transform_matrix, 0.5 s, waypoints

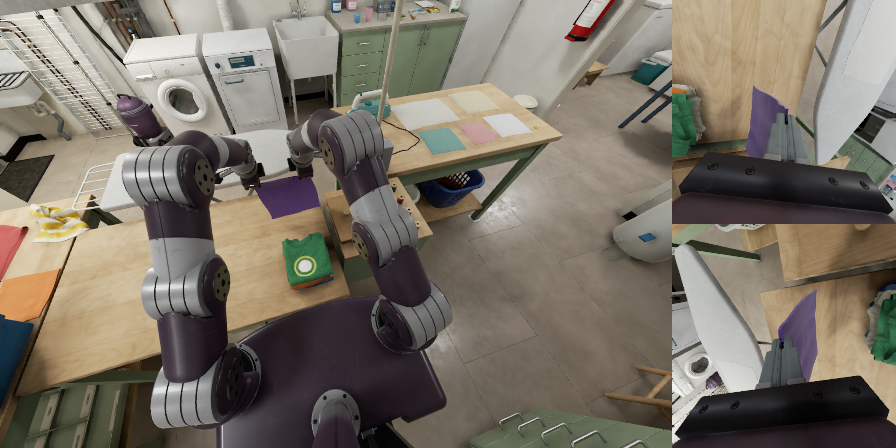R 622 -82 1061, 41 0 -91, -91 0 -41, 4. L 624 87 1063, 40 0 -92, 92 0 40, 3. Base. Camera 12 -21 1642, 53 -16 -83, -29 -96 0
right matrix: 0.002 -0.913 0.408 0.622 -1.000 -0.001 0.002 -0.082 -0.001 -0.408 -0.913 1.061; gripper: 0.004
left matrix: -0.003 0.915 0.403 0.624 1.000 0.003 0.002 0.087 0.001 0.403 -0.915 1.063; gripper: 0.003
base: 0.000 0.000 0.000

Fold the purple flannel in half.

right matrix: 0.002 -0.912 0.411 0.622 -1.000 -0.001 0.002 -0.082 -0.001 -0.411 -0.912 1.061; gripper: 0.001
left matrix: -0.003 0.914 0.405 0.624 1.000 0.003 0.002 0.087 0.001 0.405 -0.914 1.063; gripper: 0.002
